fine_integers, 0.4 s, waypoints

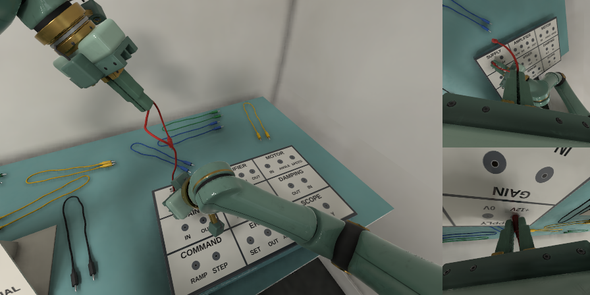R 477 71 81, 45 46 -77, -71 70 0, 10. L 520 93 330, 5 -47 -88, -34 -84 43, 2. Base. Head -7 45. Camera 200 -10 525, 70 -9 -71, -12 -99 0
47669,7125,8129,-9584,22818,3462,1029,52037,9319,32960,26280,-4471,1737,213,0,0,0,-1226,7925

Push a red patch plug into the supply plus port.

47527,7161,7666,-9627,22945,3435,2130,52044,9326,32998,26280,-4472,1745,0,-1,-9,-1,-1226,7925
